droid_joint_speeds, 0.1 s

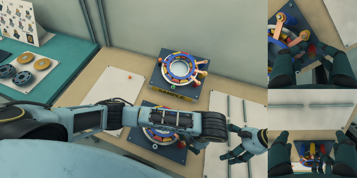R joints 81 86 -106 123 -92 60 36, 351 -291 987, 0 26 -97, -100 1 0, 112, tips 19 -66 132, 19 66 131, -19 66 131, -19 -66 131. L joints 38 -10 -75 88 32 -102 138, 309 -148 967, 7 -5 -100, -56 -83 0, 22, tips 19 19 131, 19 -19 131, -19 -19 131, -19 19 131. Torso joints 843. Base. Camera 118 24 1530, 51 21 -83, 38 -93 0

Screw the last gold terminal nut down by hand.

[0.00, 0.00, 0.00, 0.00, 0.00, 0.00, 0.00, 0.00, 0.000, 0.000, 0.000, 0.000, 0.000, 0.000, 0.000, 0.000, 0.000, 0.000, 0.000, 0.000, 0.00, 0.00, 0.00, 0.00, 0.00, 0.00, 0.00, 0.88, 0.000, 0.000, 0.000, 0.000, 0.000, 0.000, 0.000, 0.000, 0.000, 0.000, 0.000, 0.000, 0.000, 0.000, 0.000, 0.00]
